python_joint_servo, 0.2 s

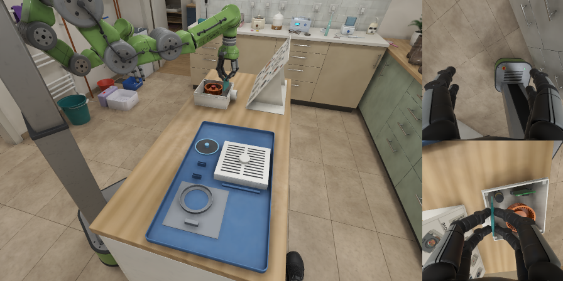R joints 5 24 56 27 127 138 8, 621 -245 152, -1 0 -100, -41 91 0, 1, tips 19 -8 147, 18 9 147, -18 9 146, -18 -8 146. L joints 14 -32 55 93 65 -154 142, 373 268 56, 0 0 -100, 0 -100 0, 126, tips 18 74 147, 18 -74 147, -18 -74 147, -18 74 147. Torso joints 789. Base. Camera -90 -942 581, 51 58 -64, 76 -65 1
right.servo_j([0.086, 0.427, 0.978, 0.465, 2.222, 2.407, 0.146])
right.gripper.move(0.001)
right.move_thumb(0.019, -0.008, 0.147)
right.move_index(0.018, 0.009, 0.147)
right.move_middle(-0.018, 0.009, 0.146)
right.move_ring(-0.018, -0.008, 0.146)
left.servo_j([0.236, -0.566, 0.958, 1.618, 1.138, -2.688, 2.472])
left.gripper.move(0.126)
left.move_thumb(0.018, 0.074, 0.147)
left.move_index(0.018, -0.074, 0.147)
left.move_middle(-0.018, -0.074, 0.147)
left.move_ring(-0.018, 0.074, 0.147)
torso.move(0.789)
base.move(0.000, 0.000, 0.000)

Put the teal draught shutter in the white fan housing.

right.servo_j([0.034, 0.641, 0.766, 0.413, 2.305, 2.295, 0.146])
right.gripper.move(0.000)
right.move_thumb(0.019, -0.001, 0.144)
right.move_index(0.018, -0.003, 0.142)
right.move_middle(-0.018, 0.001, 0.143)
right.move_ring(-0.018, 0.000, 0.143)
left.servo_j([0.237, -0.567, 0.959, 1.618, 1.140, -2.689, 2.473])
